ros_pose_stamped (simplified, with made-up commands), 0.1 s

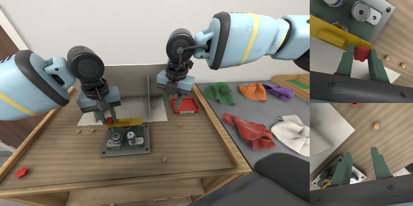R 480 -195 1002, 0 0 -100, -71 -70 0, 34. L 509 42 975, 0 0 -100, 1 100 0, 26. Base. Camera 203 -28 1290, 71 -25 -66, -33 -94 0
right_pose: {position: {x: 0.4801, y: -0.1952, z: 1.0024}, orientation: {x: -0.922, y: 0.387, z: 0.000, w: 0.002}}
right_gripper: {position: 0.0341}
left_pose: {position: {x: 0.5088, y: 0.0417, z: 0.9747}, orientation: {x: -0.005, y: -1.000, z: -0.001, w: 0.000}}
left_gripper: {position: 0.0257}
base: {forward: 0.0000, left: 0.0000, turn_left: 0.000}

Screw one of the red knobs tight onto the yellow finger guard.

right_pose: {position: {x: 0.4798, y: -0.1951, z: 1.0025}, orientation: {x: -0.922, y: 0.387, z: 0.000, w: 0.002}}
left_pose: {position: {x: 0.5078, y: 0.0418, z: 0.9748}, orientation: {x: -0.004, y: -1.000, z: -0.001, w: 0.000}}
left_gripper: {position: 0.0407}
base: {forward: 0.0000, left: 0.0002, turn_left: 0.000}
